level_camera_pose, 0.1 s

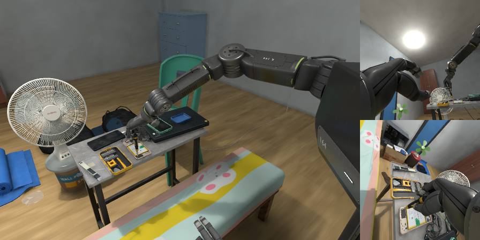R -174 505 712, -4 100 5, -100 -4 6, 5, tips 13 31 104, 20 48 105, 4 49 104, -8 36 46, -19 35 42. L 59 492 326, -43 19 89, 43 90 2, 41, tips 12 -13 105, 20 -66 106, 5 -66 105, -8 -34 55, -18 -33 50. Camera 602, 0 50 87, 100 0 0
R456626428496600505400496506005t500500500i500500500m500500500r500500500l500500500 L515623332457519589543590502041t500500500i500500500m500500500r500500500l500500500

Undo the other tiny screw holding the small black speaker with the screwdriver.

R456627428494600503405495468000t501517493i498491497m500491495r500499501 L515623332457519588543590502041l500500499
